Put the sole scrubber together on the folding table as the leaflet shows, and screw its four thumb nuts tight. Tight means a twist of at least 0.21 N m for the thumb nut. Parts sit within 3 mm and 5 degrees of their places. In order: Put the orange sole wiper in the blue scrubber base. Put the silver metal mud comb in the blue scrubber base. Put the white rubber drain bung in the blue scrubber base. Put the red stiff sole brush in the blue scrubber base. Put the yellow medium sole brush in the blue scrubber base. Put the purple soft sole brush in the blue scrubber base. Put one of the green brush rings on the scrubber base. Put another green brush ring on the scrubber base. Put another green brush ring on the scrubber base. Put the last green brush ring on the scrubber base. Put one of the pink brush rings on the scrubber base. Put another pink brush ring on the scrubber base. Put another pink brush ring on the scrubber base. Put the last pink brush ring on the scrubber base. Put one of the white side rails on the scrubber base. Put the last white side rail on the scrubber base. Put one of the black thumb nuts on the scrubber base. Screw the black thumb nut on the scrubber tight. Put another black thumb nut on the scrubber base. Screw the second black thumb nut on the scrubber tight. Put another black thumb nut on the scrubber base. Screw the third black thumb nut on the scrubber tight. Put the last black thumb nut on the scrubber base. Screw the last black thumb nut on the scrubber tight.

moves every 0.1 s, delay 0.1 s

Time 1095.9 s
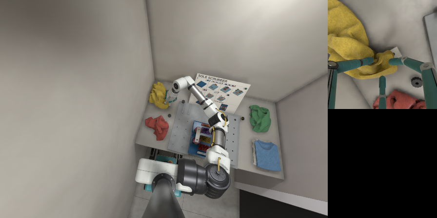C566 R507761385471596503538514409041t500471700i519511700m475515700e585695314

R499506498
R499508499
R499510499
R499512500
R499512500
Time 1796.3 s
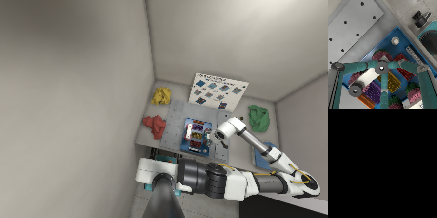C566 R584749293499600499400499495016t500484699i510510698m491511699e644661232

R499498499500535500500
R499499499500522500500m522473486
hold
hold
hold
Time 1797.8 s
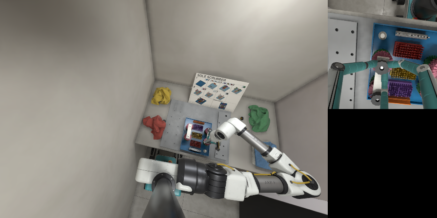C566 R583749293499600500420499560016t500484699i510509698m491511699e644661232

Rt500499500i500499500m501500500
Ri501500500m499500500
Rt500498500i501500500m498500500
R498499499t500498500i501500500m498500500
Rt500498500i502501500m498500500
Rt500492500i509504500m489502500
Rt500490500i512505500m486503500
Rm488502500
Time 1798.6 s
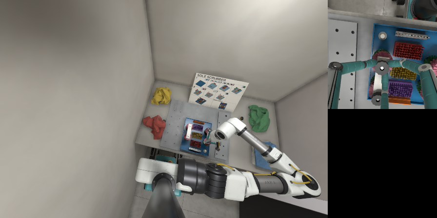C566 R583749293499600500420499560032t500477699i518513699m483514699e644661232

Ri505501500m494500500
hold
Rt500499500
R499499499500489499500
R499499500500468499500
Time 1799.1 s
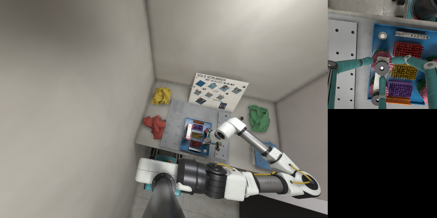C566 R583749293499600500420499560046t500470699i525515699m474515699e644661232

R498499500500449500500
R498499499500437500500
R498499499500433500500
R499499499500432500500
R499499500500432500500
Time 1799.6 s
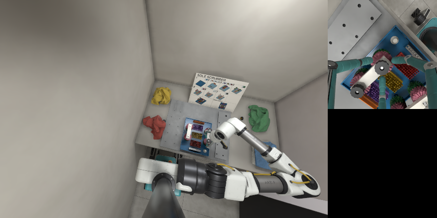C566 R584749293499600499402499482046t500470699i525515699m474515699e644661232

R499499500500431500500
R499498500500431500500
R499498500500431500500
R499499500500443500500
R498499499500463500500
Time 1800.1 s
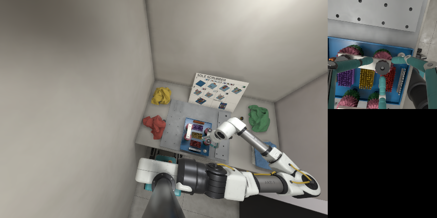C566 R585749294500600499456499410046t500470699i525515699m474515699e644661232

R498499499
hold
hold
hold
Rt500502500i498499500m502499500
Rt500508500i493496500m507496500
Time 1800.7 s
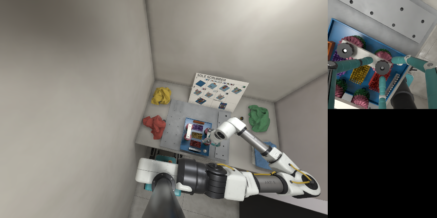C566 R585749294500600499471499404046t500470699i525515699m475515699e644661232

Rt500511500i490494500m510494500
Rt500511500i490494500m510494500
Rt500501500i498499500m502499500
Rt500506497i491495496m509495496
Rt500514495i481489492m518489492
Rt500519493i475486489m524486489
Rt500515495i480489492m520489492
Rt500511497i484492494m516491494
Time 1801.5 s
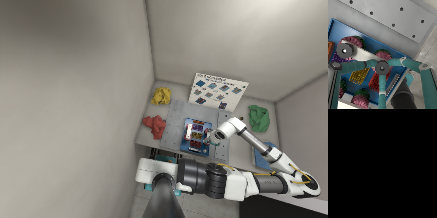C566 R585749294500600499471499404025t500481698i516509699m484510698e644661232

R498498499501504500500
R498498499501523500500
R498498499500542500500m515490494
R498498500500540500500
Rt500513496i478495493m515486493
Rt500515495i474495491m515482492
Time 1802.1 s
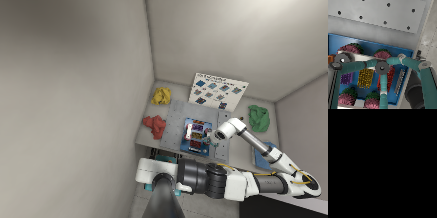C566 R584749294499600499439499421025t500481698i519506699m487513698e644661232

Rt500517494i471494490m516479491
hold
Ri471494490m516478491
R499498499500508500500m516477491
R499499499500521500500
